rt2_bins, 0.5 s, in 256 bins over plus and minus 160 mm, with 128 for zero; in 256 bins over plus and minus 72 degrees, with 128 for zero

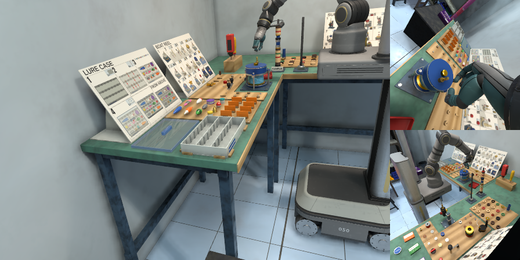R 459 5 969, 19 -5 -98, 23 97 -1, 9, tips 15 24 91, 15 54 92, 5 37 62. Base. Camera 167 1428 1223, 40 -82 -42, -91 -39 -11

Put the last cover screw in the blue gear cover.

0 189 93 117 128 128 41 225 128 128 128 128 128 128 128 128 128 128 128 128
